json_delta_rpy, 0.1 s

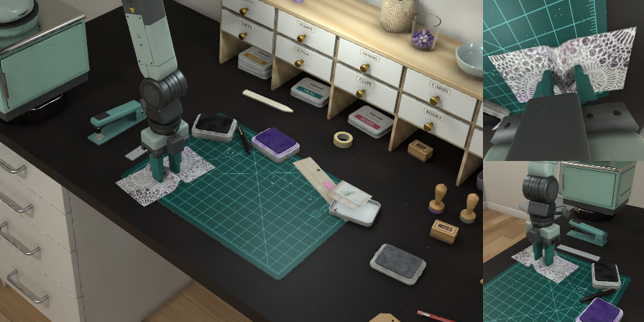R 446 38 16, 0 0 -100, -11 -99 0, 37. Camera 1435 -907 1180, -49 60 -64, 75 66 4

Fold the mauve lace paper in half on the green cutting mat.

{"arm": {"position": {"x": -0.9, "y": -0.2, "z": 1.0}, "grip": 0.35}}
